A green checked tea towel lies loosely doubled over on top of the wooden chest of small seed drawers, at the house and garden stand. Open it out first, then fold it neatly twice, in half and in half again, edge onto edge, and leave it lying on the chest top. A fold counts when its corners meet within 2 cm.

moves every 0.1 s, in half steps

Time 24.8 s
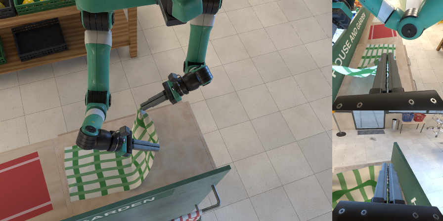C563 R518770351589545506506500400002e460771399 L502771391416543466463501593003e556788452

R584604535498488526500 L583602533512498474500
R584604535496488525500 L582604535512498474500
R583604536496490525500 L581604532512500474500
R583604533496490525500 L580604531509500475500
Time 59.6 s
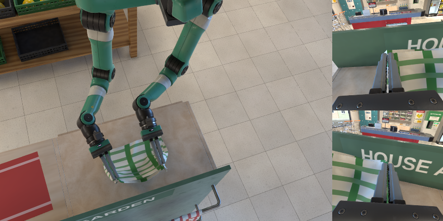C563 R479802332551514415414501448003e458792444 L522802346535521409407500464003e536784451

R508438483463502479500 L509438482455502483500
R508438483463502479500 L509438482455502483500
R508438483465502480500 L508438483457502484500
R508438483466502479500 L509438485457504484500
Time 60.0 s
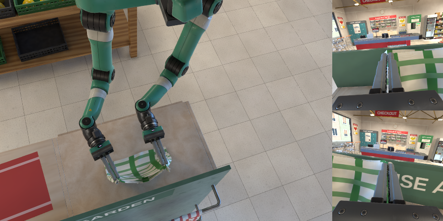C563 R480792329551490414414500449003e458791442 L524792343535494407406500465003e536784450

R507436485466502479500 L508438486457504484500
R505434486466502479500 L508434486455504483500
R505424486467504480500 L505424486457506484500
R505416486471504482500 L504416488461506485500
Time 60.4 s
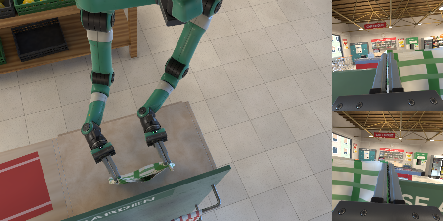C563 R481781326547468418413500450003e458791437 L525781341531468411405500467003e536782446

R505422491477502487500 L505424491470506490500
R502438494485500491500 L504440495482504494500
R501464498 L501462498
R501482498
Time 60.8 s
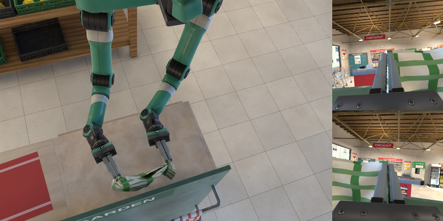C563 R482771325545459420413501451003e458790435 L526771340527458414405500469003e537782444

L500494500498500499500
hold
R500500500
hold
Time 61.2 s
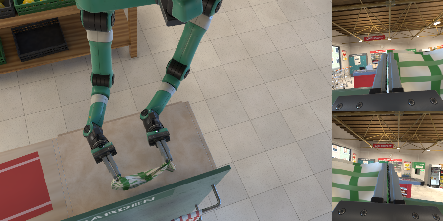C563 R482771325545459421413501451003e458790435 L526771340527457414405501469003e537782444

hold
hold
hold
hold
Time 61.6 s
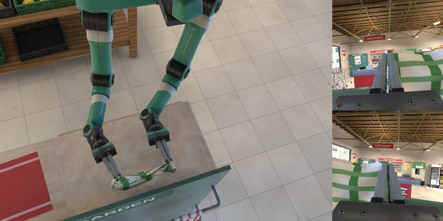C563 R482771325545459421413501451003e458790435 L526771340527457414405501469003e537782444

hold
hold
hold
hold
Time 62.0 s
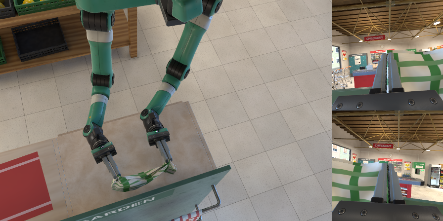C563 R482771325545459421413501451003e458790435 L526771340527457414405501469003e537782444

hold
hold
hold
hold
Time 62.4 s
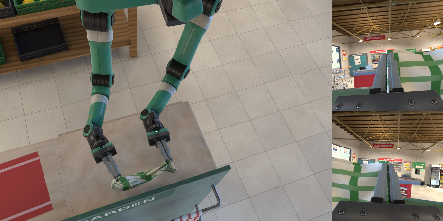C563 R482771325545459421413501451003e458790435 L526771340527457414405501469003e537782444

hold
hold
hold
hold
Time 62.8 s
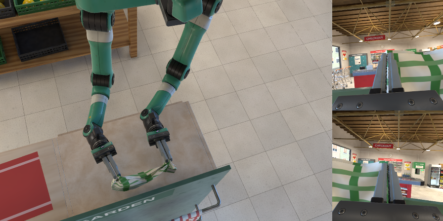C563 R482771325545459421413501451003e458790435 L526771340527457414405501469003e537782444

hold
R496508512499502502500 L496508512499500502500
R491518528497502500500 L491518528
R480536555497504500500 L483536555499504502500
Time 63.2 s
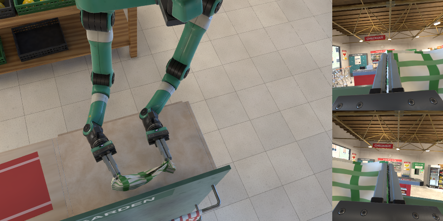C563 R481772328544459420413500451003e458791436 L525772343528457414405500469003e537782445

R472550579 L473550578
R467558596498504499500 L468556597500506500500
R465558604498504499500 L464560606502508501500
R464558609 L464556609502510501500
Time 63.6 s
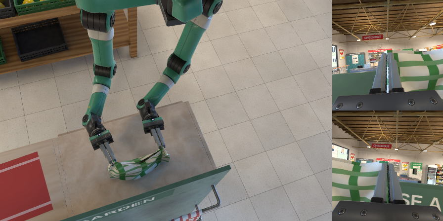C563 R476782343542458420412500453003e459792449 L519782358524458413404500473003e538787455

R463556610 L464556609504512501500
R463554610505498504500 L463554608509514502500
R464552606514494508500 L465552604518516503500
R471546591523490515500 L471546591526518505500
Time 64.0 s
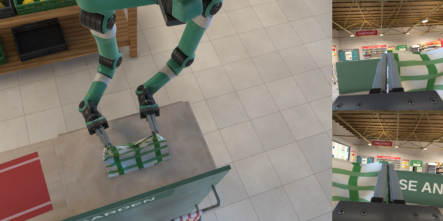C563 R469791362544462419412499452003e464791461 L513791376518464408402500481003e544790467

R478540574531488519500 L476540575532520504500
R483538558537488521500 L479536557535518504500
R485536549539488522500 L482532549536516505500
R484536543539490522500 L483532542538512504500
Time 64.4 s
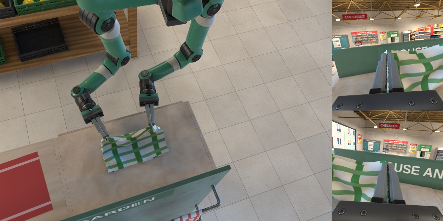C563 R466797372553485417416499446003e473790465 L510797387509484402400500491003e554792476

R484536541537492524500 L484532541538510504500
R486534537537494524500 L485532539539508502500
R489532534533496523500 L486530535536508502500
R492526527527498518500 L489524527530506503500
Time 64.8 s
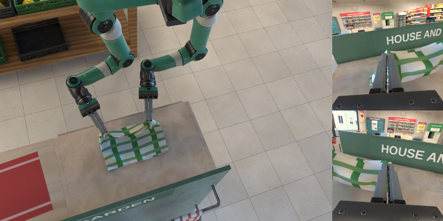C563 R464802378556509418418500443003e477789463 L508802393504505400400500495003e559792479

R494518518519498512500 L491518518522504501500
R497512508514498508500 L497514508517500501500
R500510497511500509500 L500512497516498499500
R503512490514500511500 L504514488520496500500
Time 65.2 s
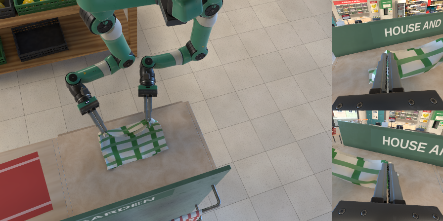C563 R464805379556520419418500443003e478789463 L507805394504516401400500496003e560792479

R505518484521500516500 L506516482527492501500
R507520480527502518500 L507518480535488504500
R507520480528502519500 L506520479539484505500
R507518480528504519500 L506520482539482505500
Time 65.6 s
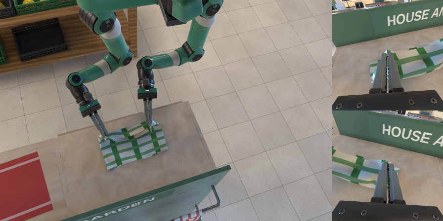C563 R465808376552537423417500444003e476789465 L508808391511535407401499488003e555792477

R506518482527504518500 L506518482539482505500
R506516482527504518500 L506518482538482506500
R506518482527504518500 L506516482540482508500
R506518482527504518500 L505518481538480509500
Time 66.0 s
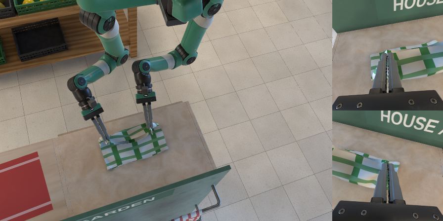C563 R466811373546554429416500445003e471790466 L509811388518555419402500478003e547791472

R505518481525504517500 L505518481537480511500
R506520479523504515500 L507522480535480510500
R507520478520504513500 L509522479531484509500
R509520479515502509500 L507520480524488508500
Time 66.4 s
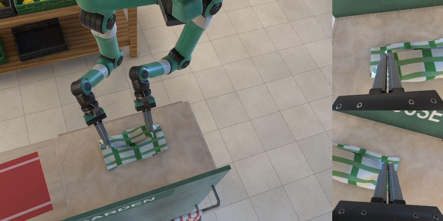C563 R467814370539566436415500447003e465791463 L511814384523571433405500468003e539789464

R507516485510502507500 L507516485515492507500
R503510490 L505510491
hold
hold
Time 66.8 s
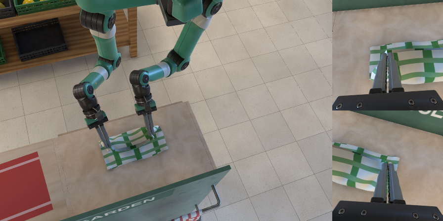C563 R468816368537569438415499448003e463791460 L511816383523575437406499465003e538788461

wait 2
R506508492503500500500 L505508494503498500500
R511518483 L509520485
R520536467 L519536469504496501500
R528550456502500501500 L526552459506496502500
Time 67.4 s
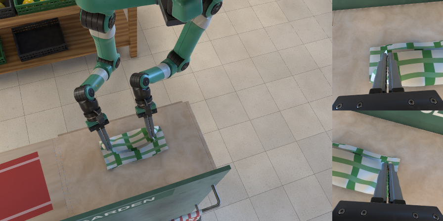C563 R469819366537570439415500448003e462792459 L513819380523575439407500464003e538788460

R532562452503498502500 L530560458508496503500
R532562452 L529562459508496503500
R524554463503498500500 L522552469
R517540475503500500500 L514540478504498501516
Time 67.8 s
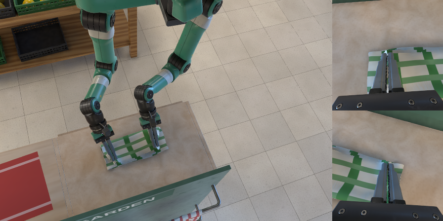C563 R474829358537571440415500447003e460792454 L517829374524578442407500462003e539787456

R508528486 L510524490
R502520494500500500506 L508512496500500500533
R500514497500500500500 L510504503500500500500
R498508499500500500513 L515502507500500500529
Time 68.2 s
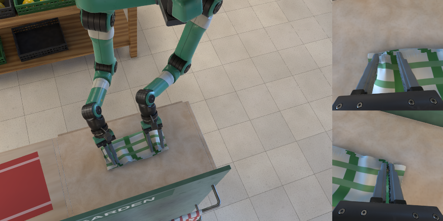C563 R475833356538571441415501447007e460792452 L519832372524579443408500462041e539787456

R494504498 L521500509
R492504497500500500508 L524500511
R489504494 L524502511
R489504494502500501508 L524504511
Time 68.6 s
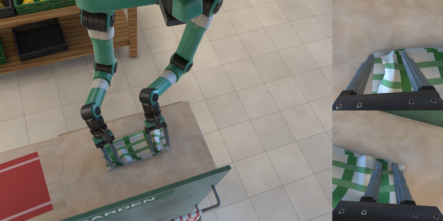C563 R474833355538571440415501447023e460792452 L522832374524579443408500462062e542788458

R489504494 L523506510
R489504494 L521506509
L521504509
L523502510
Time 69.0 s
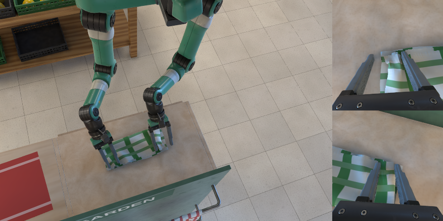C563 R473833354538571441415501447031e460792450 L526833375524579443408500462062e544789460

L529502512
R497504500 L530502513
L530502513
L527502511
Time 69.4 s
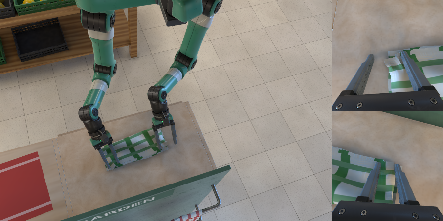C563 R473833354538571441415501447031e460792450 L530833377523579443408500462062e547790463

L520504507
R496502499 L510506503
R490502497 L503506502
R482502494
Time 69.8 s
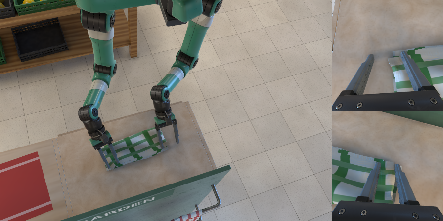C563 R472833354538571441415501447031e459792450 L532833378523579443408500462062e548791465

R473502492
R469502488
R469502488
R470502490
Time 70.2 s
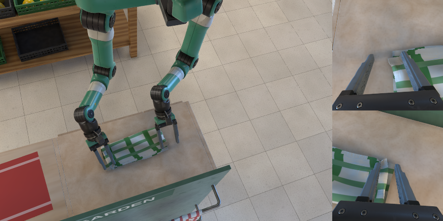C563 R468833352538571441415501447031e459792447 L532833378523579443408499462062e548791465

hold
R487504497
R496504499
hold
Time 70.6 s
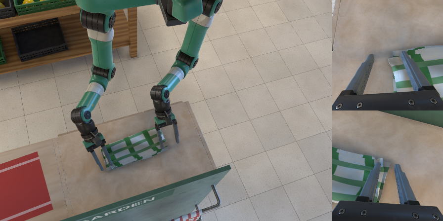C563 R466833351538571441415501447032e458792446 L532833378523578443408499462062e548791465

R497504500
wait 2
R494500501 L503498502
R494492501498502503500 L505488504502500497500
R494472501498504503500 L503470502502502497500
R500450500498506503527 L498448499501504498509
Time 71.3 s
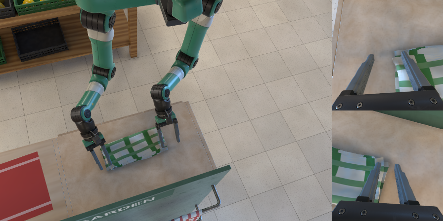C563 R465831352536571440415500448031e458792446 L533830378524579443407501462062e548791465

R503422500500510503500 L494424495
R506404502502512501540 L492408497500506500514
R506398502502512501540 L492402497500506500500
R506404502500512500528 L492408497501506498500
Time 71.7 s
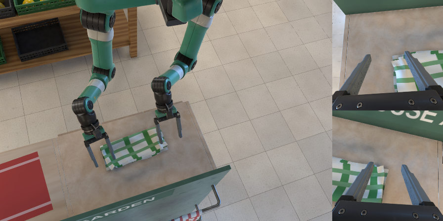C563 R466815352532572438411499454070e458792445 L532815378522579442406501466076e546790461

R504426501500508500500 L495430496501504498500
R503450500500506500500 L497452498
R503474500 L498474499500502500500
hold
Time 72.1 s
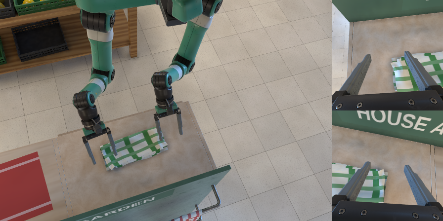C563 R467807352529572437410499457076e458791442 L531807377521579442406501467076e544788457

R500496500
hold
hold
L492508494502500501495
L483520487503498502480
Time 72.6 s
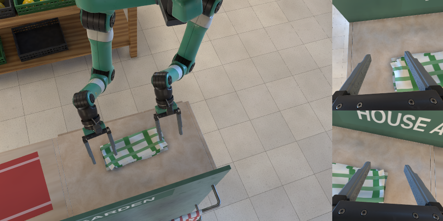C563 R466807352529572437410499457076e458791442 L531807377521579443406501467076e544788457

L465540476508498503500
L453562469512496507472
L453584469515496509500
L462596474517496511500
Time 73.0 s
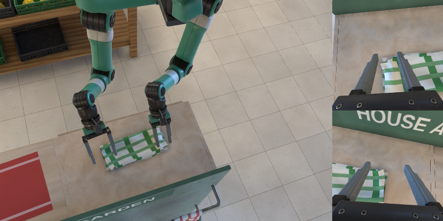C563 R466807352529572437410499457076e458791442 L524818372519584449406500465042e541786453

L477596485515496509500
L488584493514496508500
L496562499
L500540500
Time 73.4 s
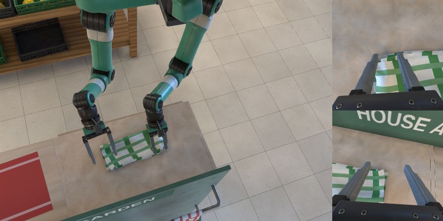C563 R466807352529572437410499457076e458791442 L522831371517588456407499463042e540785450

L500526500
L500518500
hold
hold
L502506501502500501500
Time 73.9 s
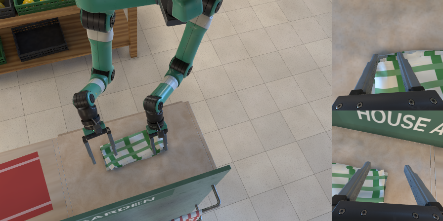C563 R466807352529572437410499457076e458791442 L522833370517588455407499463042e540785450

hold
hold
hold
L499506502500502500506
L498506503502502501514
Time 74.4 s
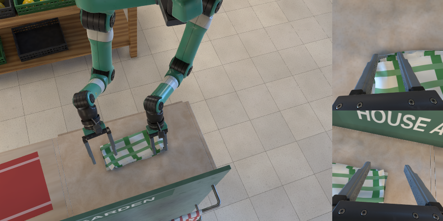C563 R466807352529572437410499457076e458791442 L522833370516588455407498463042e540785450

L494506501
L493506500502500501521
L490506500
L488506499500500500529
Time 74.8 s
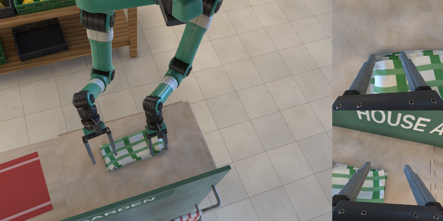C563 R466807352529572437410499457076e458791442 L520833370515588456407498463062e540785450

L491506498
L493506500501500498503
L491506498
L491506498
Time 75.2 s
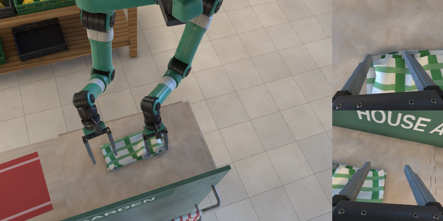C563 R467807352529572437410499457076e458791442 L519833370517588456407499463072e539784449

hold
hold
hold
L497504500503504500490
L497502498504508495490
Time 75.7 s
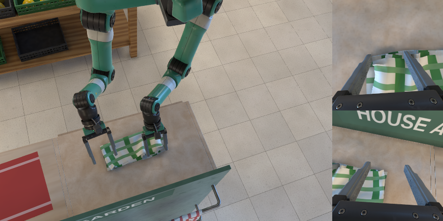C563 R466807352529572437410499457076e458791442 L518833369516588456407500464068e538784448

L494500495505512494490
L492500494503514492490
L488502493502512497490
L485504493500510500490
